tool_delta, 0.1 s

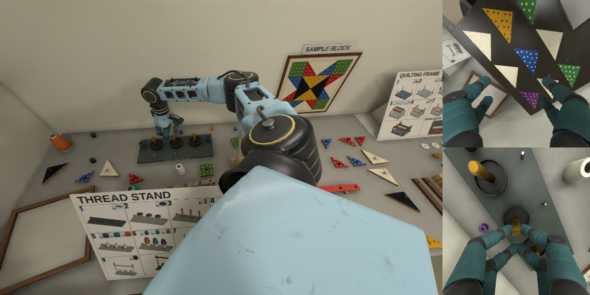R -224 565 509, 0 100 0, -39 0 -92, 6, tips 18 -11 129, 19 12 130, -19 5 131, -19 -4 131. L -481 321 -189, 0 100 0, -55 0 -83, 80, tips 18 48 131, 19 -48 131, -19 -49 131, -19 48 131. Base. Head -64 52. Camera 634, 0 79 61, 100 0 0

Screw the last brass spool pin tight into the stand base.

R502496501500500526494t500523486i500464475m500463471r500537470 L500500500500500500501t500500500i500500500m500500500r500500500 B500500500
